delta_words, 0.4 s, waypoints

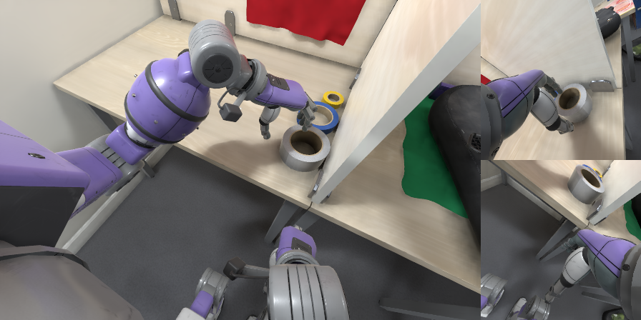R 80 463 40, -11 97 -20, 46 23 86, 96, tips 15 -12 123, 21 106 124, 4 106 125, -13 107 122. L 100 331 285, 17 98 4, -97 17 -19, 69, tips 15 -5 124, 21 -89 125, 4 -88 125, -12 -89 122. Camera 434, 0 85 53, 100 0 0

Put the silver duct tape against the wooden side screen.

R right 0m500500500r500500500 L left 51 up 33 away 28 tipaway 0 open 2t500501500i500499500m500499500r500499500
